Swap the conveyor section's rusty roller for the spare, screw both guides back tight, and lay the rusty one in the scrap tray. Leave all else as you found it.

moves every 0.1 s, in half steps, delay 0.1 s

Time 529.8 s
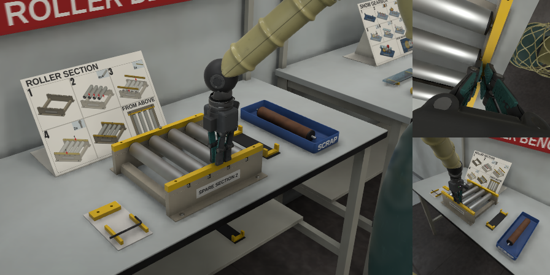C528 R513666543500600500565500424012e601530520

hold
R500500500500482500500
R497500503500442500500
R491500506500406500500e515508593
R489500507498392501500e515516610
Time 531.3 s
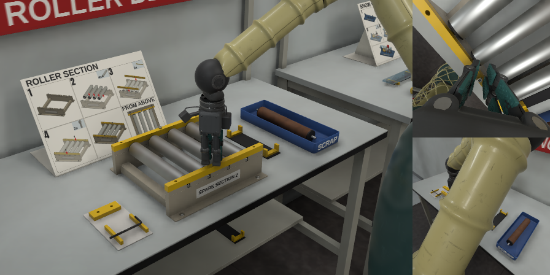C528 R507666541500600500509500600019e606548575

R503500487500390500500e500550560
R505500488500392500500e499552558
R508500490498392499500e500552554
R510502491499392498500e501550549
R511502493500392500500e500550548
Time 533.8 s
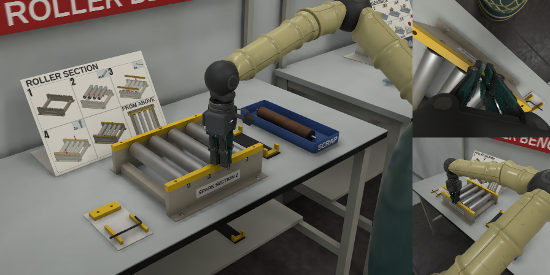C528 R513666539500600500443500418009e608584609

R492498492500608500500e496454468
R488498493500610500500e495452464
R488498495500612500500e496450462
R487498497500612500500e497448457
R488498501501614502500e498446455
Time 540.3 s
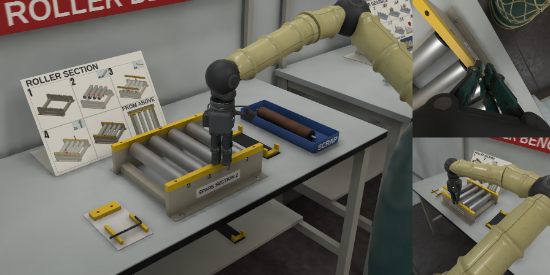C528 R514666540500600500478500402009e608589612

R499498496500544500500e499482490
R497498490502584499500e497466480
R493498489502604499500e495458472
R491498490500608500500e496454468
R490498492500610500500e497452466
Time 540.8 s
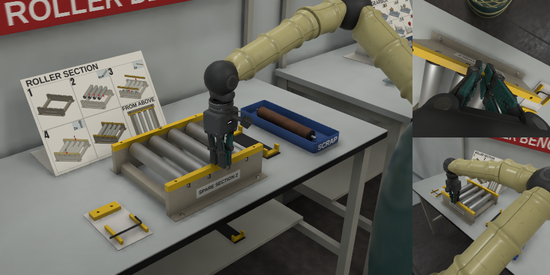C528 R513666538500600500426500433009e608583608

R490498494500610500500e496450464
R489498497500610500500e496450462
R487498499502610499500e495450460
R488498501502610499500e497450457
R488498503502610499500e498448453
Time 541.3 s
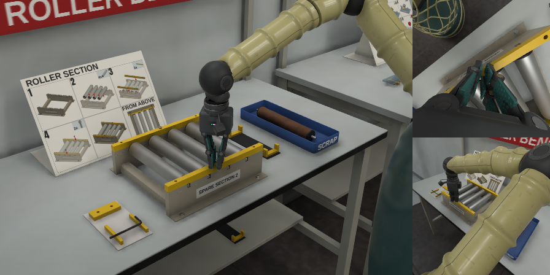C528 R510666538500600499404501530009e606570599

R489498505502608501500e499448451
R491498506502608501500e501448448
R492496508502610499500e500446444
R494496508502610499500e500446440
R496496509502610499500e501446435
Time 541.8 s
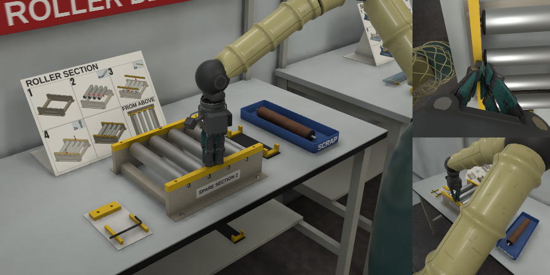C528 R507666540500600499476501597009e606557586

R498496509502610501500e502446431
R503496510502608501500
R505496509502608499500
R506496507502610499500e498452416
R508496506502610499500
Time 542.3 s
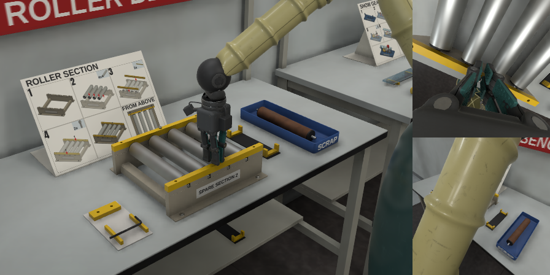C528 R508666543500600499571501571009e607543568

R509496504502608499500
R511496501502608499500e495462404
R510496499501610498500
R512496497499610498500
R511496495502610499500e488478393
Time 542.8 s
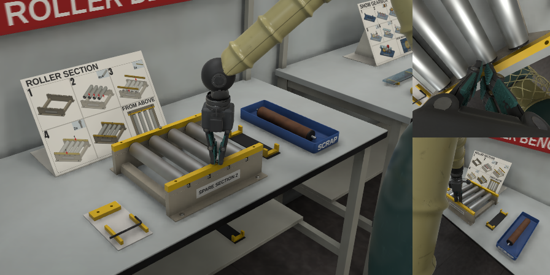C528 R511666544500600499597500476009e605533544

R509496494502604499500
R505496495502568499500
R501496498
hold
hold
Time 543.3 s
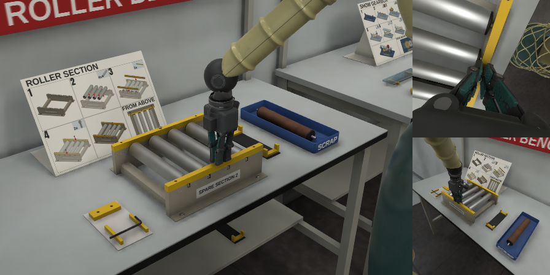C528 R513666543500600501565500424009e602530523

R500496500500500500514
R500496500500500500510
hold
hold
R498502501500478500500
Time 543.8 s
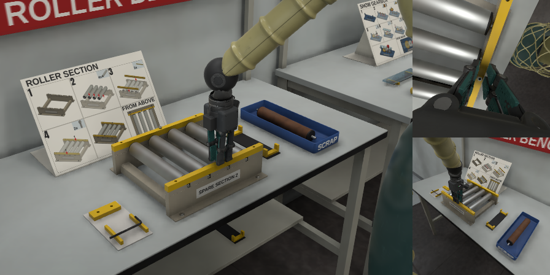C528 R513665543500600501565500424019e603530523

R495500503500434500500
R491500506498402501500e514514600
R489500507498392501500e513522612
R488500503500390500500e510528607
R487500497500390500500e508532599
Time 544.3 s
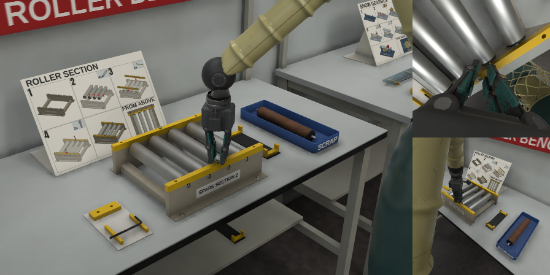C528 R511665544500600500599500487019e605532541

R488500495500390500500e504536594
R490500494500392500500e503540590
R490500494500392500500e502544586
R491500490500390500500e499548581
R493500489500390500500e498550577
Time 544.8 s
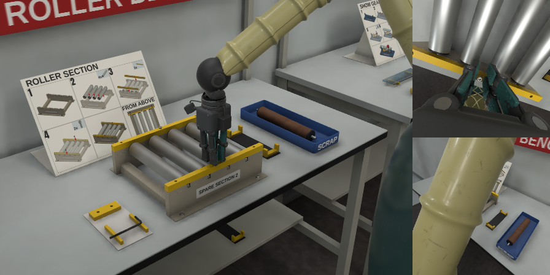C528 R508665543500600500562500579019e606542566

R497500488500390500500e498550571
R499500488500390500500e499552566
R501500487500392500500e498552561
R503500487500392500500e498552556
R507502488500390500500e498552554
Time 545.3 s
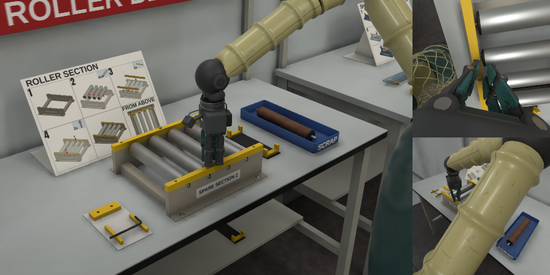C528 R507665539500600500464500593019e606556585

R510502491499390498500e499552552
R511500493499390498500e500550548
R511500493498390501500e502550545
R511500495498390501500e503550543
R512502499500390500500e502550539
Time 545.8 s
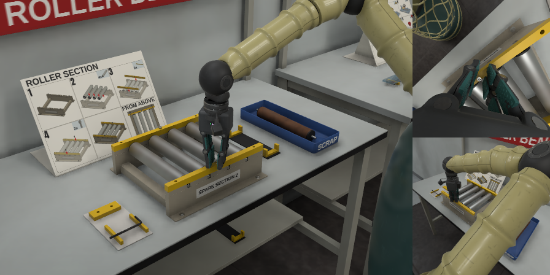C528 R510665537500600500401500517019e606569598

R511502503500390500500e504548536
R511500503500392500500e502546532
R510500506500394500500e504546532
R508500506500394500500e504546530
R506500509500396500500e503544526
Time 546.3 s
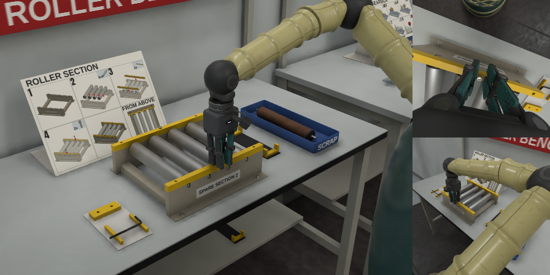C528 R513665538500600500434500425019e608582608

R505500509500410500500e501536520
R503500505500448500500e501520510
hold
R499500498500498500500
hold
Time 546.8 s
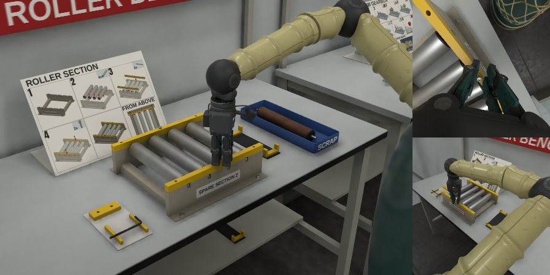C528 R514665540500600500480500402019e608590613

hold
R500500500500500500482
hold
hold
hold
R499500498500514500500
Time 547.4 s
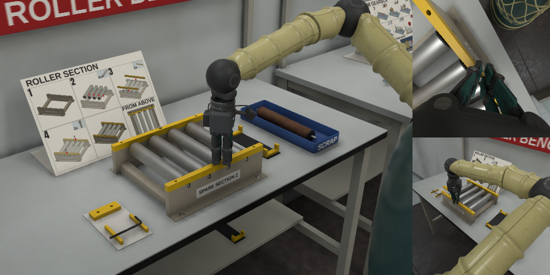C528 R514665540500600500480500402008e608590613

R496500493500552500500e494480487
R495500489501588498500e494466479
R493500489500602500500e495458472
R491500490500604500500e497456472
R490500492500606500500e494456469
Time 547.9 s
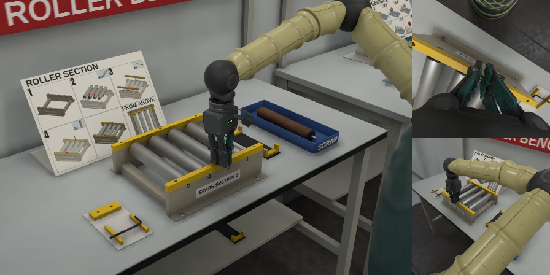C528 R513665538500600500432500427008e608583609

R488500493500608500500e495454466
R486500495500610500500e496452464
R487500497500610500500e495452460
R486500502502610499500e497452459
R488500503502610501500e499450457
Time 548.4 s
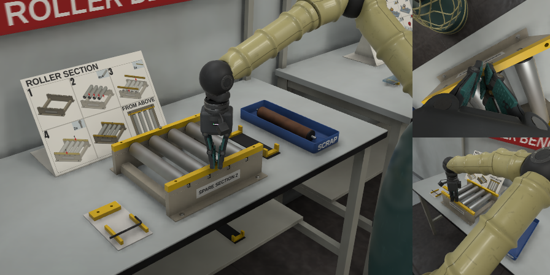C528 R510665537501600499402501519008e606571599

R489500505502610501500e500448452
R489500507500610500500e501448448
R492500508500610500500e500448446
R494500510502610499500e502448444
R496500509502610499500e500446438
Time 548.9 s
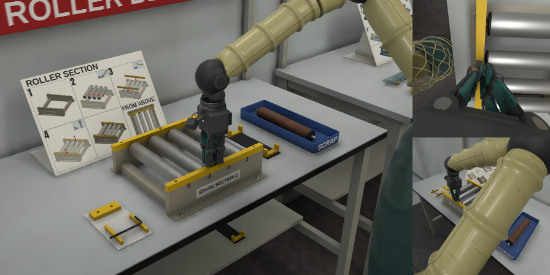C528 R507665540500600499467501594008e606558587

R501500510502610499500e501446434
R503500510502608499500e501448427
R504500507502608499500e500450421
R506500507502610499500e498450416
R507500504502610499500e497452412
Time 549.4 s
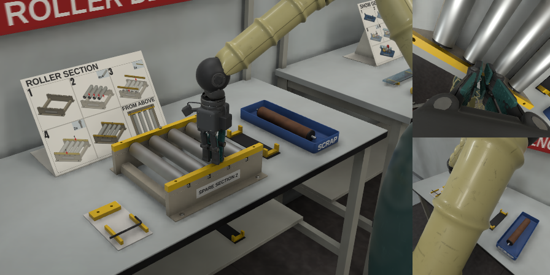C528 R508665543500600499563501577008e607544570

R509500502502610499500
R510500499502610499500e492460401
R510500497501610498500e490466399
R509500495501610498500e487472396
R508498492502610499500e486478392
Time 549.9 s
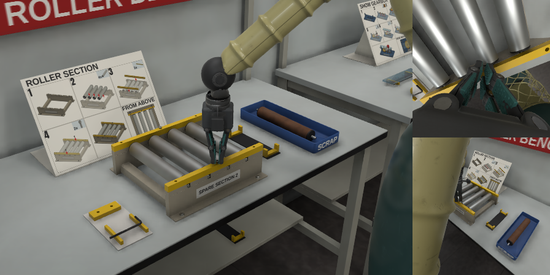C528 R511666544500600499599500485008e606533546

R506498492502602499500e487484396
R502498493502564499500e490492432
hold
hold
hold
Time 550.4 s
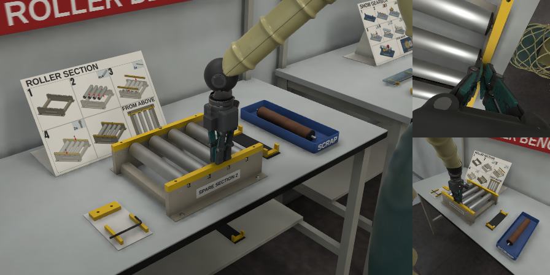C528 R513665543500600501566500425008e603530526

R498500499498500501515
R498500499498500501510
hold
hold
R498498501500474500500
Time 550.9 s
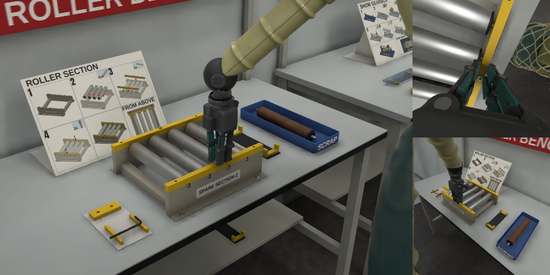C528 R513666543500600500566500425018e603530527

R495500503500430500500
R491500506500400500500
R489500505500390500500e511522605
R488500501500390500500e510530607
R487500499500390500500e508536599
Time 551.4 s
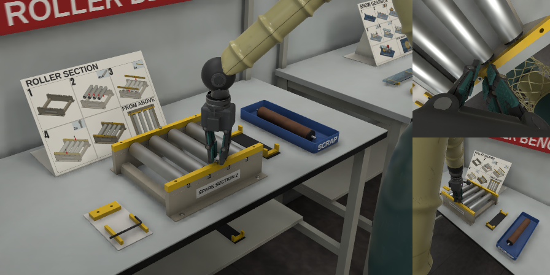C528 R511665544500600500598500480018e605533543

R487502497500390500500e504540594
R490500492500390500500e503542590
R491500490500390500500e502546584
R491500490498390501500
R493500489498390501500
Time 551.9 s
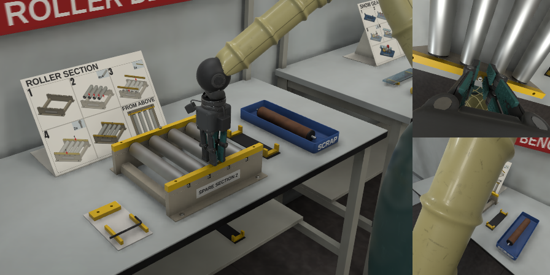C528 R508665543500600501567500574018e606544568

R497500488500390500500e498550569
R501500487500390500500e497554567
R503502489500390500500e498554561
R505502488500390500500e498552554
R505500488500390500500e497552551
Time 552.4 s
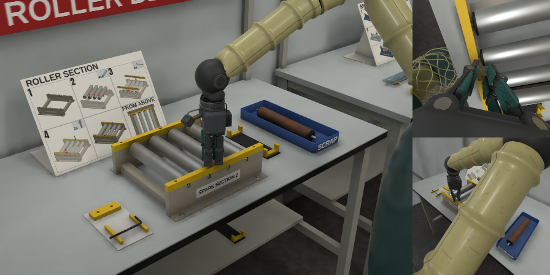C528 R507665540500600500470500595018e606557587

R508500490500390500500e498550548
R510500491500390500500e500550546
R511500495500390500500e501550543
R512500497499390498500e503550541
R512502499499390498500e502550537
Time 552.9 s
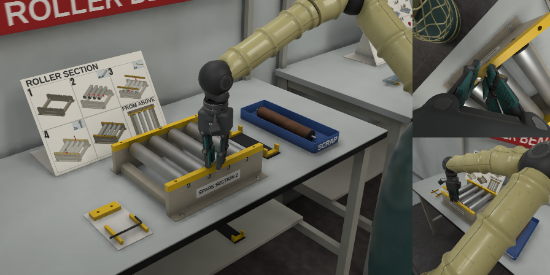C528 R510665537500600500403500523018e606571599

R511500503500388500500e504548536
R512500505500390500500e505546534
R510500506500392500500e504546530
R508502506500394500500e503546528
R505500509500396500500e503542526
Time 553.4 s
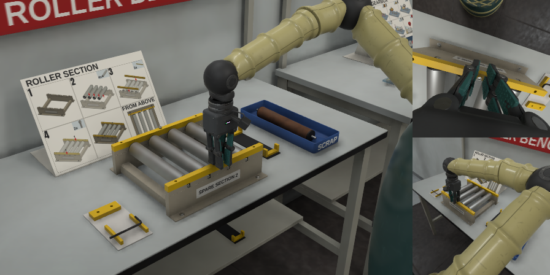C528 R513665538500600500430500428018e607584609

R503500510500412500500e501534520
R501500504499452498500
R500500500
R499500498500498500500
hold
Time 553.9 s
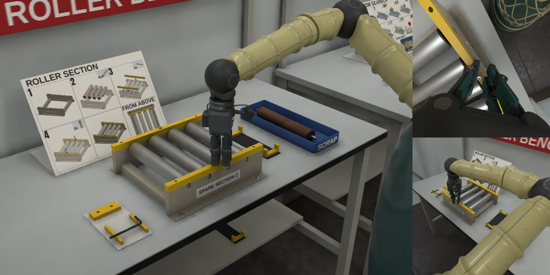C528 R514665540501600500484500401018e608591613

hold
R500500500500502500482
hold
hold
hold
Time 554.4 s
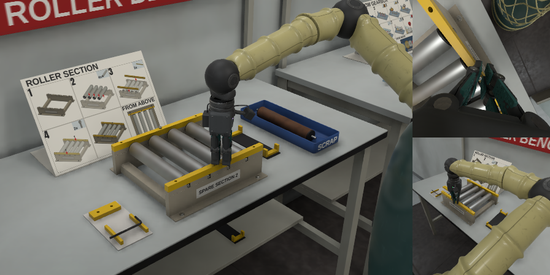C528 R514665540500600500483500401009e608591613

R501498496500516500500
R500500492500556500500e499478488
R497500488500590500500e496466478
R494500487500604500500e495460474
R493500488500606500500e494458471
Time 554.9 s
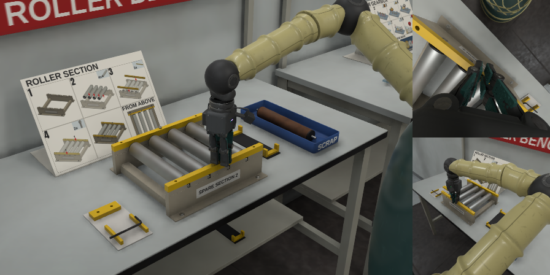C528 R513665539500600500449500414008e608587611

R491500490500608500500e496454468
R489500490500610500500e495452466
R488500493500612500500e495452464
R486500495500612500500e496452462
R487500497500612500500e497450459
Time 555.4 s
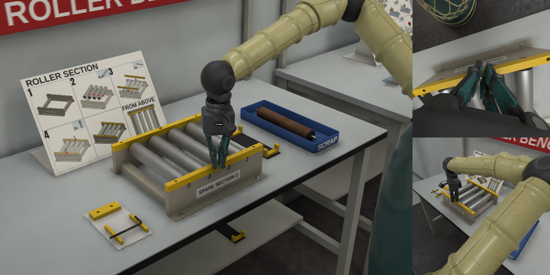C528 R511665538500600500400500498008e606575602

R488500501501612502500e499448457
R488500503501612502500e500448452
R489500505500612500500e501448450
R491500506500612500500e500448446
R494500508502612501500e501446442
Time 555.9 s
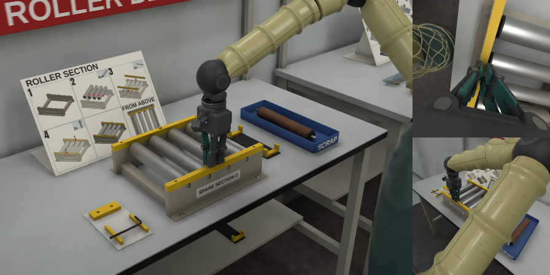C528 R508666539500600499448501585008e606561591

R496500507502612501500e500446438
R498500509502612499500
R500500508500612500500e499446428
R503500510502612499500e500448423
R504500507502612499500e499450418
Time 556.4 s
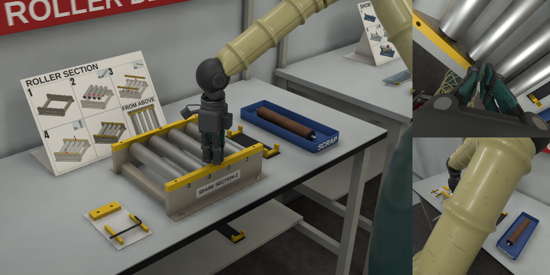C528 R508666542500600499537501593008e607548575

R506500507502612499500e497452412
R509500504502612499500e495454404
R509500502502612499500e493456398
R510500499502612499500e491462395
R512500497504612499500e488468392
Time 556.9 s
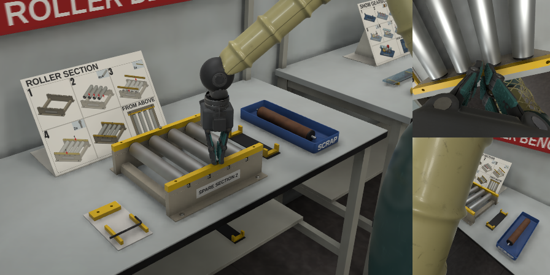C528 R510666544500600499600500505008e606536553

R511500493501612498500e487476388
R509500494501600498500e485484396
R505500495501560498500e489492437
R501500498502520499500
hold
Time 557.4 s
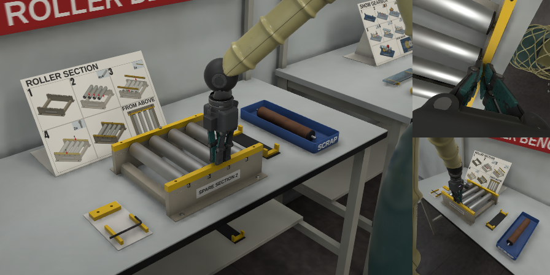C528 R513666543500600500567500425008e603530528

hold
R500500500500500500514
R500500500500500500510
hold
hold
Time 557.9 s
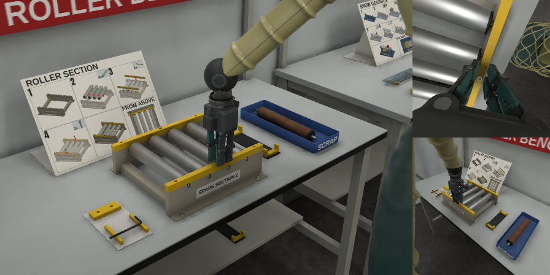C528 R513666543500600500565500424019e603530528

R500500500500488500500
R496500501500448500500
R491500505500408500500e512514590
R489500507500388500500e513524610
R489500505500386500500e511530609
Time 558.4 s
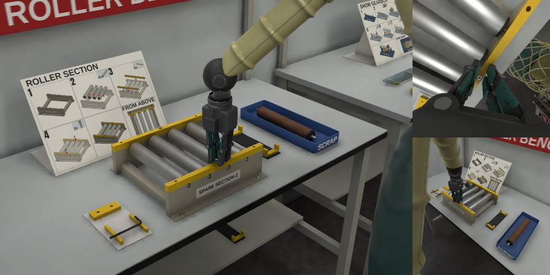C528 R512666543500600501588500453018e605531537

R487498499500388500500e507536602
R487498497500388500500e504542598
R488502495500386500500e502546593
R490502492500386500500e500550585
R491500490500388500500e498552579
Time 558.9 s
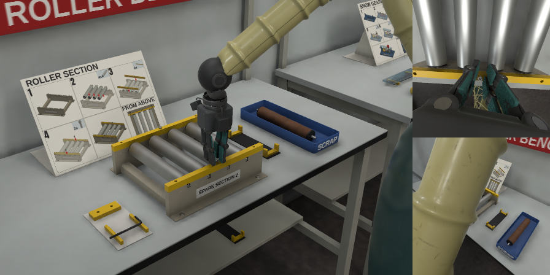C528 R509666543500600500583500555018e607541565

R493500489500398500500e498548569
R496500493500438500500
hold
R501498498500498500500
hold
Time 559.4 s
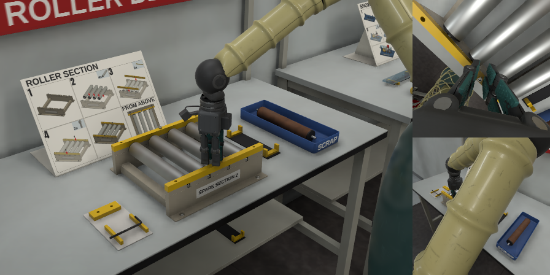C528 R507666541499600500528500596018e606550578

R501500502500500500482
hold
hold
hold
R499500498500510500500
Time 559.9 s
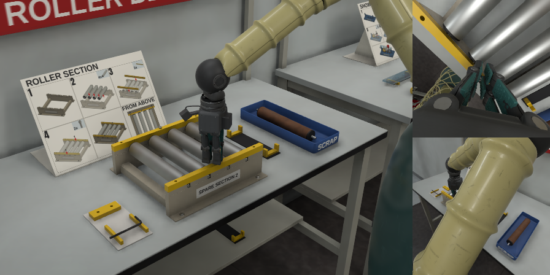C528 R507666542500600501528500596008e607550578

R502500501498546501500
R503500505498582501500e501464450
R508500506499598498500
R509500504501600498500e497458428
R511500503501600498500
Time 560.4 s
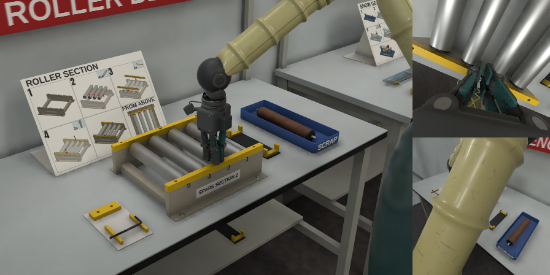C528 R508666543499600499571501570008e607544569

R511500501502598499500
R512500499502598499500e493464413
R512500497501600498500e491470413
R511500495499600498500e490474408
R511500493500598500500e489476404
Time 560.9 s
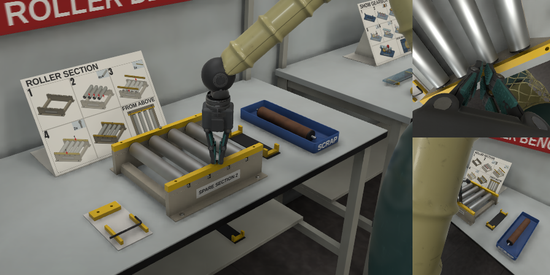C528 R511666544500600500599500485008e606534548

R510500491502598499500e486482402
R508500492501590498500
R504500493499556498500
hold
hold
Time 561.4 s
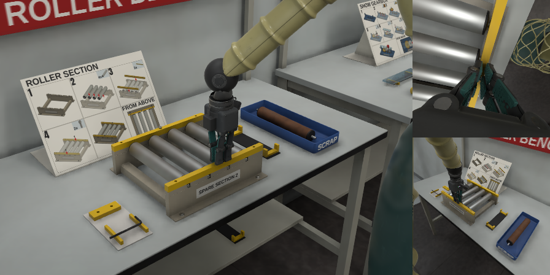C528 R513666543500600500559500420009e603530526

R502500499500500500515
hold
hold
R500500500
hold
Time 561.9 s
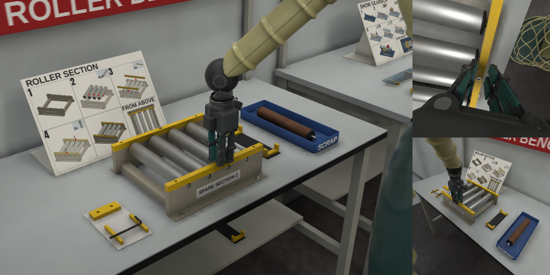C528 R514666542500600500558500419024e603530525

R499486498
R499462498500498500500
R490452486497478497500
R473462468494448493500e503506549
R456480452491424490500e476524566
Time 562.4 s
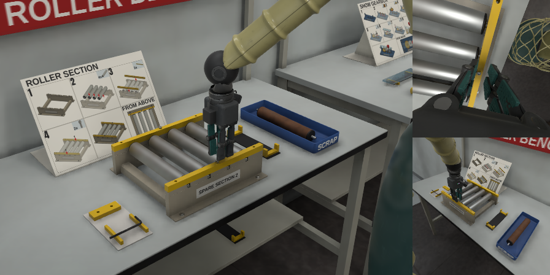C528 R513659541501600500563499423024e606528526

R449492441492408486500e454538562
R448496435494400485500e438548548
R447498433496398485500e432550531
R448498437500400484500e429550513
R447498440502400483500
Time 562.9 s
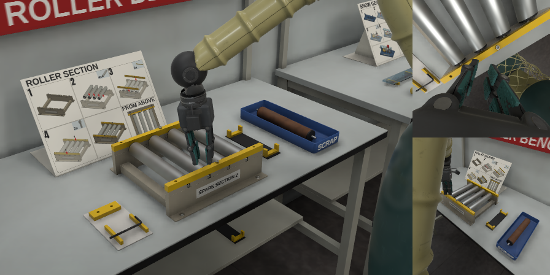C528 R500656526515599500599485496024e594538539

R446498438504400484500
R446498438508400485500e439540467
R446498438511398489500e448534460
R446498438514398492500e457526456
R444496438515400494500e467522461
